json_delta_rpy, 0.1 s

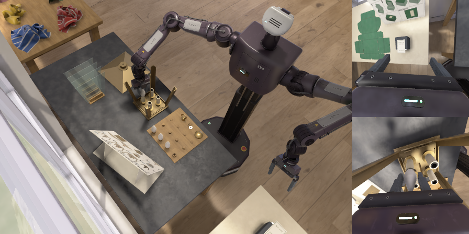R 404 -526 139, 7 18 -98, -93 35 0, 40. L 450 423 398, 41 22 -88, -27 -90 -35, 110. Base. Camera 1126 221 1725, -40 -26 -88, -64 77 7

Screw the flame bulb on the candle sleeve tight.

{"right": {"position": {"x": 0.5, "y": 1.3, "z": 0.1}, "rotation": {"roll": 0.0, "pitch": 0.0, "yaw": 9.5}}}
